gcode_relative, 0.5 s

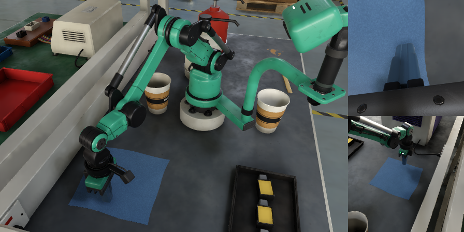R 375 162 33, 0 0 -100, 70 71 0, 0. Camera 442 575 587, -39 -67 -63, -86 50 1

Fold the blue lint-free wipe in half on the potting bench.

G91 G1 X-47.4 Y-48.9 Z27.1 A0.2 B-0.2 C0.0 S76.0
